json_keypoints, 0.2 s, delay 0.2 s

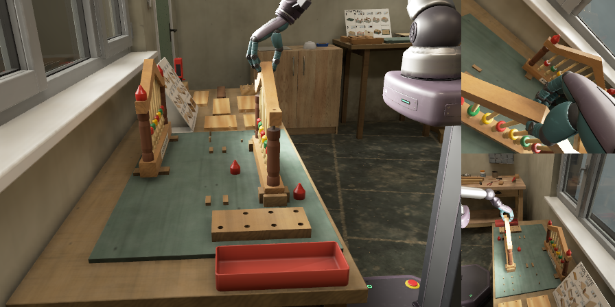R 451 -162 333, 0 0 -100, 100 3 -1, 24, tips 15 26 124, 20 65 125, 4 65 125, -12 65 122, -27 61 109. Base. Camera 583 987 510, -2 -94 -35, -100 3 -3
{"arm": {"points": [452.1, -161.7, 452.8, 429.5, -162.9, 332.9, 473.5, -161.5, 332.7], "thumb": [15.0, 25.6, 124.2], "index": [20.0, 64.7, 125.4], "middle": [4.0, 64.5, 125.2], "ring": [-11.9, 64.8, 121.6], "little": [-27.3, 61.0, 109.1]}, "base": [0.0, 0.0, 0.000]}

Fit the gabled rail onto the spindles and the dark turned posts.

{"arm": {"points": [452.1, -160.8, 439.2, 436.9, -162.7, 319.3, 466.3, -161.6, 319.2], "thumb": [16.8, 54.4, 114.5], "index": [20.2, 47.0, 119.3], "middle": [4.5, 53.8, 120.5], "ring": [-11.7, 62.8, 121.1], "little": [-27.2, 60.9, 109.1]}}
